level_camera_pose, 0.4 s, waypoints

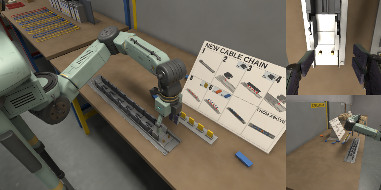R 72 566 448, 0 100 0, 75 0 66, 70. Base. Camera 643, -2 67 74, 100 4 0
R518641362500600500575500566070 B500500500

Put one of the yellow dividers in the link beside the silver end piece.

R559641359500600500575500566030
